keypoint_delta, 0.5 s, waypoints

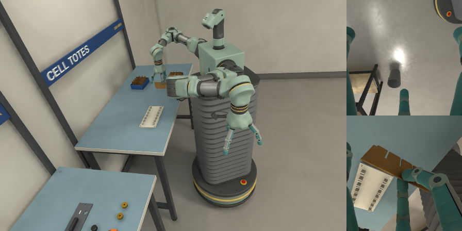R -197 780 1493, 0 100 -1, 97 0 -23, 51, tips 0 -87 145, 4 2 144, -8 2 145. L 170 632 639, 0 100 0, -24 0 97, 142, tips 0 82 147, 71 -41 147, -71 -41 147. Base. Camera 934, -8 59 80, 99 14 0

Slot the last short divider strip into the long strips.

R565501704507500500497500500t500500500i489499494m509499496 L500500501500499499500499499 B500500500
